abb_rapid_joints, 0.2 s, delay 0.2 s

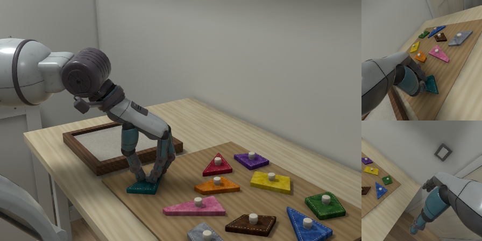R joints 105 79 -31 124 -102 100 -134, 594 -429 289, 0 0 -100, 99 -17 0, 119, tips 21 -13 152, 30 130 154, 6 130 155. L joints 121 56 -84 121 78 -57 17, 677 107 40, 1 0 -100, -64 77 0, 8, tips 21 -41 153, 34 -68 155, 9 -72 154. Torso joints 280. Base. Camera 60 -452 476, 74 57 -36, 60 -80 -1
T_ROB_R: MoveAbsJ [104.9,79.0,-30.8,123.6,-101.5,100.3,-133.9], vmax, fine, tool0;
T_ROB_R: g_MoveTo 119.0;
T_ROB_R: Set_thumb [21.3,-13.5,151.9];
T_ROB_R: Set_index [29.9,129.6,153.6];
T_ROB_R: Set_middle [5.8,130.2,154.5];
T_ROB_L: MoveAbsJ [120.5,56.4,-84.0,120.7,77.6,-56.8,16.9], vmax, fine, tool0;
T_ROB_L: g_MoveTo 8.0;
T_ROB_L: Set_thumb [21.3,-41.3,153.4];
T_ROB_L: Set_index [33.8,-67.5,154.9];
T_ROB_L: Set_middle [8.8,-72.0,154.3];
Set_torso [280.0];
Set_base [0.0,0.0,0.0];

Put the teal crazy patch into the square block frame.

T_ROB_R: Set_thumb [21.3,-13.4,152.0];
T_ROB_L: MoveAbsJ [121.2,56.4,-83.4,120.8,78.6,-57.7,16.8], vmax, fine, tool0;
T_ROB_L: g_MoveTo 0.0;
T_ROB_L: Set_thumb [21.5,-46.8,152.9];
T_ROB_L: Set_index [32.9,-66.9,154.3];
T_ROB_L: Set_middle [8.6,-69.4,153.3];
Set_base [0.0,0.1,0.0];
